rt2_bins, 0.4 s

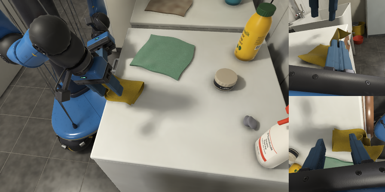R 559 3 103, 15 32 -94, -74 -59 -32, 50. L 418 47 63, 87 -49 -8, -48 -77 -42, 2. Camera 902 -106 554, -48 31 -82, 60 80 -5

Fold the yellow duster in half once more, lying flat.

0 128 128 128 128 128 128 119 131 130 130 138 141 81 255
